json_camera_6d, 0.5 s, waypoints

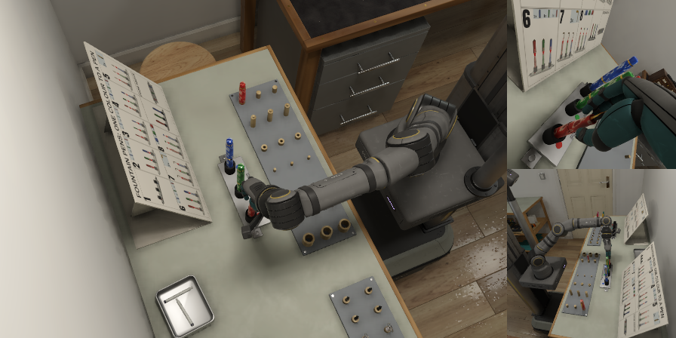R -3 77 1273, -3 43 90, -43 -82 37, 16, tips 11 25 104, 18 57 106, 5 51 104. Base. Camera 2148, 3 -43 -90
{"arm": {"position": [-0.003, 0.077, 1.273], "rotation": [-0.902, 0.378, -0.211, -0.432, -0.821, 0.375], "gripper": 0.016, "thumb": [0.011, 0.025, 0.104], "index": [0.018, 0.057, 0.106], "middle": [0.005, 0.051, 0.104]}, "base": [0.000, 0.000, 0.000]}

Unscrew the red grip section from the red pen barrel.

{"arm": {"position": [-0.004, 0.078, 1.274], "rotation": [-0.967, 0.215, -0.136, -0.253, -0.878, 0.406], "gripper": 0.022, "thumb": [0.012, 0.022, 0.104], "index": [0.018, 0.056, 0.106], "middle": [0.004, 0.057, 0.105]}, "base": [0.000, 0.000, 0.000]}
